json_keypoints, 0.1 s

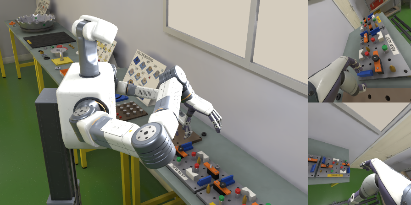R 460 -150 454, 0 0 -100, 100 0 0, 96, tips 15 -12 123, 21 106 124, 4 106 125, -13 107 122, -28 104 102. L 438 399 84, 2 -2 -100, -80 60 -2, 39, tips 15 -20 124, 24 -74 125, 6 -74 125, -10 -40 66, -22 -39 60. Base. Camera 295 -1302 1126, 0 90 -44, 100 0 -1
{"right": {"points": [460.2, -149.9, 574.3, 402.3, -149.7, 454.3, 518.3, -149.8, 454.3], "thumb": [15.0, -12.0, 123.1], "index": [21.1, 105.6, 124.2], "middle": [4.0, 106.2, 125.3], "ring": [-12.5, 106.7, 121.6], "little": [-28.1, 104.4, 102.2]}, "left": {"points": [436.1, 401.4, 203.7, 414.6, 417.1, 83.0, 461.7, 381.4, 84.5], "thumb": [14.8, -19.6, 124.2], "index": [23.6, -73.7, 125.1], "middle": [6.3, -73.9, 125.3], "ring": [-10.0, -39.7, 66.2], "little": [-21.5, -39.1, 59.7]}, "base": [0.0, 0.0, 0.000]}

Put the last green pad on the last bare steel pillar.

{"right": {"points": [460.5, -150.0, 574.0, 402.5, -149.9, 454.0, 518.5, -150.0, 454.0], "thumb": [14.9, -11.9, 123.1]}, "left": {"points": [421.1, 456.9, 203.0, 399.5, 473.1, 82.4, 445.6, 436.2, 83.6], "thumb": [14.9, -19.8, 124.2], "index": [23.5, -73.7, 125.1], "middle": [6.1, -74.1, 125.1], "ring": [-10.1, -39.7, 66.4], "little": [-21.0, -39.1, 59.1]}, "base": [-0.1, 0.2, 0.000]}
